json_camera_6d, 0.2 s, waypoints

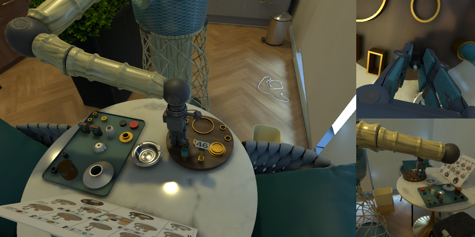R 1 77 805, 3 69 72, -27 70 -66, 21. Camera 1431, -3 -69 -72
{"arm": {"position": [0.001, 0.077, 0.805], "rotation": [0.962, 0.173, -0.209, -0.270, 0.701, -0.660], "gripper": 0.021}}

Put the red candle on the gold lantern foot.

{"arm": {"position": [0.001, 0.071, 0.800], "rotation": [0.962, 0.173, -0.210, -0.270, 0.701, -0.660], "gripper": 0.026}}
